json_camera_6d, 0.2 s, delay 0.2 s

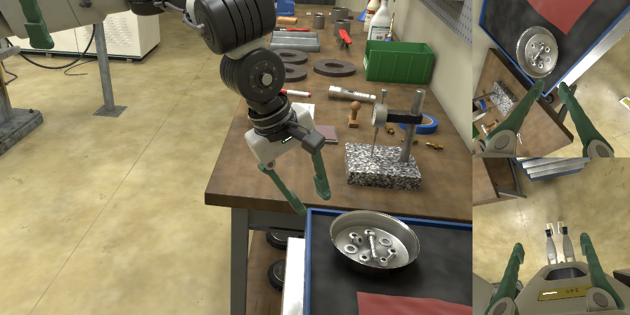R -293 -134 566, -1 86 50, -16 50 -85, 124. L 125 67 731, 42 75 52, -85 52 -8, 32. Camera 593, 1 -86 -50
{"right": {"position": [-0.293, -0.134, 0.566], "rotation": [0.988, 0.089, -0.128, -0.155, 0.496, -0.854], "gripper": 0.124}, "left": {"position": [0.125, 0.067, 0.731], "rotation": [0.328, 0.407, -0.853, -0.848, 0.524, -0.076], "gripper": 0.032}}

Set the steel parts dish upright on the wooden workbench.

{"right": {"position": [-0.294, -0.134, 0.566], "rotation": [0.988, 0.090, -0.128, -0.156, 0.496, -0.854], "gripper": 0.124}, "left": {"position": [0.137, 0.084, 0.710], "rotation": [0.293, 0.467, -0.835, -0.851, 0.524, -0.006], "gripper": 0.032}}
